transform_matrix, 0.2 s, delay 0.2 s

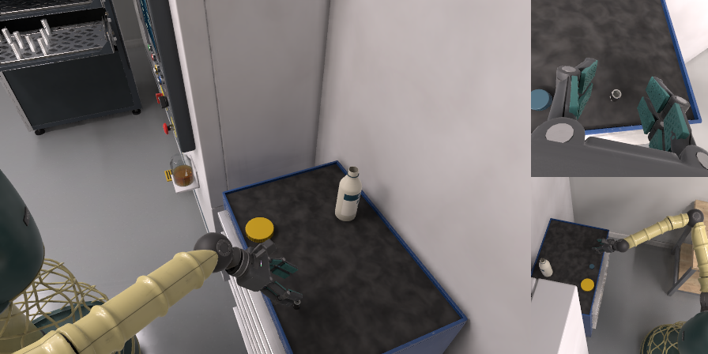R 838 -500 1064, 71 -21 -68, -28 -96 0, 66. Camera 621 -946 1888, 25 69 -68, 93 -36 -2
matrix: 0.648 -0.285 0.707 0.838 -0.192 -0.959 -0.210 -0.500 0.737 0.001 -0.675 1.064; gripper: 0.066

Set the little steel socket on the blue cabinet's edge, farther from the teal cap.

matrix: 0.708 -0.066 0.703 0.765 -0.047 -0.998 -0.047 -0.450 0.705 0.000 -0.710 1.095; gripper: 0.111
